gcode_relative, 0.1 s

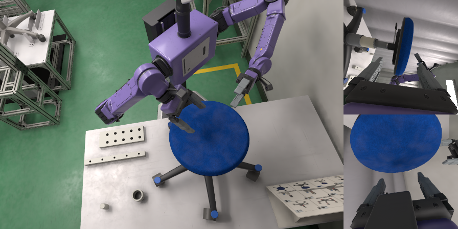R 440 -330 551, 66 26 -70, -37 93 0, 90. L 458 -105 426, 16 -99 0, 0 0 100, 94. Base. Camera 658 -561 1211, -38 25 -89, 68 72 -9

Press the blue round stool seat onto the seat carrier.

T1 G91 G1 X-6.1 Y-2.7 Z4.2
T2 G91 G1 X0.0 Y0.0 Z0.0 A0.0 B0.0 C0.0 S94.0
